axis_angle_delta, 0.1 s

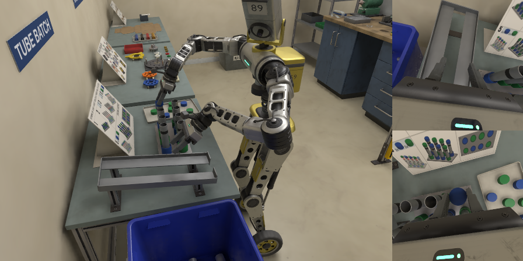R 527 -130 1007, 49 3 -87, 7 -100 0, 40. L 476 266 999, 76 5 -65, 6 -100 0, 53. Base. Camera 482 1165 1665, -9 -83 -55, -99 13 -4

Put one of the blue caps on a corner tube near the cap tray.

right position: 0.0 0.0 -0.5; rotation: 0.39 -0.92 0.02 0.6; gripper: 3.0
base: 0.0 0.0 0.0
